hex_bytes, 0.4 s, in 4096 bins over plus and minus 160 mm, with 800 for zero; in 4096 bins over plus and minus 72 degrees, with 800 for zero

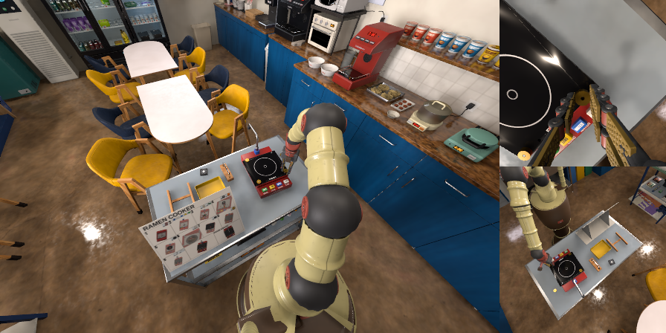R 226 900 650, 0 100 0, 93 0 -37, 24. Base. Head -19 53. Camera 1014, 0 80 60, 100 0 0

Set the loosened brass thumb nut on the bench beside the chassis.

8C392D7E97FF7FDB6AE27800800800800800
